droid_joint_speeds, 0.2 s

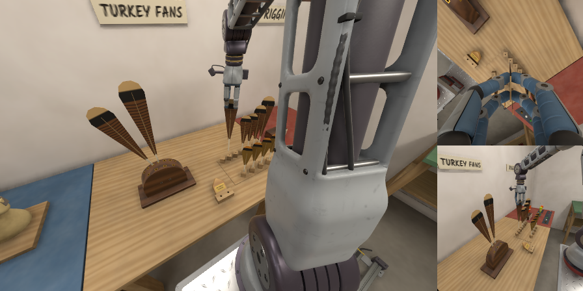R joints 22 13 101 0 66 18, 735 -184 326, 0 0 -100, 77 -64 0, 0, tips 19 -4 146, 18 7 146, -18 5 145, -18 -6 145. Torso joints 430. Base. Camera 276 147 590, 65 -38 -65, -51 -86 0

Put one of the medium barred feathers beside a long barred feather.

[-0.23, 0.00, -0.31, 0.01, 0.34, -0.04, 1.00, 0.000, 0.000, 0.000, 0.000, 0.000, 0.000, 0.000, 0.000, 0.000, 0.000, 0.000, 0.000, 0.000, 0.000, 0.000, 0.00]
